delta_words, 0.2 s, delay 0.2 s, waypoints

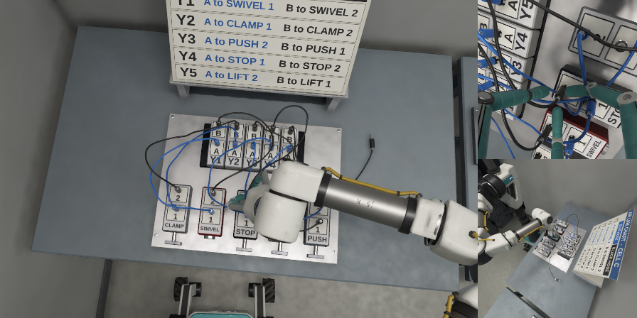R 22 998 163, -15 94 29, -30 23 -92, 25, tips 0 -19 200, 17 10 199, -17 10 199. Base. Camera 1083, -1 97 24, 100 1 0

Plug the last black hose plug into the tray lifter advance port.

R right 10 up 67 away 2 tipaway 0 open 1t500500500i500500500m500500500 B500500500
